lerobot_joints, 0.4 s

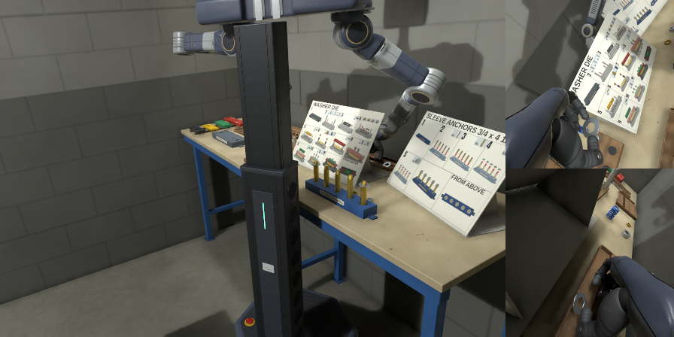R joints 57 51 -112 63 103 -36 -71, 458 -189 21, -3 2 -100, 45 89 0, 23, tips 16 20 107, 17 73 108, 6 44 74, -10 40 66, -21 39 60. L joints 79 90 -101 114 111 -51 -46, 375 209 308, 0 0 -100, -34 94 0, 16, tips 17 -25 107, 17 -68 108, 6 -44 67, -10 -42 60, -22 -40 54. Torso joints 805. Base. Camera -1089 -571 595, 78 51 -35, 52 -85 -8
{"right_j1.pos": 56.7, "right_j2.pos": 51.2, "right_j3.pos": -112.1, "right_j4.pos": 63.1, "right_j5.pos": 103.2, "right_j6.pos": -35.8, "right_j7.pos": -70.6, "right_grip.pos": 24, "right_thumb_x.pos": 15.9, "right_thumb_y.pos": 20.4, "right_thumb_z.pos": 107.0, "right_index_x.pos": 16.5, "right_index_y.pos": 73.2, "right_index_z.pos": 107.8, "right_middle_x.pos": 6.0, "right_middle_y.pos": 43.6, "right_middle_z.pos": 74.0, "right_ring_x.pos": -9.6, "right_ring_y.pos": 40.2, "right_ring_z.pos": 65.9, "right_little_x.pos": -20.8, "right_little_y.pos": 39.1, "right_little_z.pos": 59.7, "left_j1.pos": 78.8, "left_j2.pos": 89.7, "left_j3.pos": -101.4, "left_j4.pos": 113.7, "left_j5.pos": 111.2, "left_j6.pos": -51.1, "left_j7.pos": -46.0, "left_grip.pos": 17, "left_thumb_x.pos": 16.8, "left_thumb_y.pos": -24.9, "left_thumb_z.pos": 106.6, "left_index_x.pos": 17.1, "left_index_y.pos": -67.7, "left_index_z.pos": 107.9, "left_middle_x.pos": 6.0, "left_middle_y.pos": -43.9, "left_middle_z.pos": 67.4, "left_ring_x.pos": -9.8, "left_ring_y.pos": -41.6, "left_ring_z.pos": 60.0, "left_little_x.pos": -21.8, "left_little_y.pos": -40.0, "left_little_z.pos": 54.3, "t1.pos": 804.8, "forward.pos": 0.0, "left.pos": 0.0, "turn_left.pos": 0.0}

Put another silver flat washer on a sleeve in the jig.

{"right_j1.pos": 59.0, "right_j2.pos": 51.5, "right_j3.pos": -114.1, "right_j4.pos": 64.3, "right_j5.pos": 104.1, "right_j6.pos": -35.4, "right_j7.pos": -71.9, "right_grip.pos": 24, "right_thumb_x.pos": 16.0, "right_thumb_y.pos": 20.4, "right_thumb_z.pos": 107.1, "right_index_x.pos": 16.5, "right_index_y.pos": 73.2, "right_index_z.pos": 107.7, "right_middle_x.pos": 6.3, "right_middle_y.pos": 43.7, "right_middle_z.pos": 74.3, "right_ring_x.pos": -9.6, "right_ring_y.pos": 39.6, "right_ring_z.pos": 65.2, "right_little_x.pos": -20.6, "right_little_y.pos": 39.0, "right_little_z.pos": 59.8, "left_j1.pos": 78.8, "left_j2.pos": 89.7, "left_j3.pos": -101.4, "left_j4.pos": 113.7, "left_j5.pos": 111.2, "left_j6.pos": -51.1, "left_j7.pos": -46.0, "left_grip.pos": 14, "left_thumb_x.pos": 16.8, "left_thumb_y.pos": -26.1, "left_thumb_z.pos": 105.6, "left_index_x.pos": 17.2, "left_index_y.pos": -63.6, "left_index_z.pos": 106.3, "left_middle_x.pos": 6.0, "left_middle_y.pos": -44.4, "left_middle_z.pos": 67.0, "left_ring_x.pos": -9.9, "left_ring_y.pos": -41.6, "left_ring_z.pos": 60.0, "left_little_x.pos": -21.6, "left_little_y.pos": -40.0, "left_little_z.pos": 53.5, "t1.pos": 805.2, "forward.pos": 0.0, "left.pos": 0.0, "turn_left.pos": 0.0}
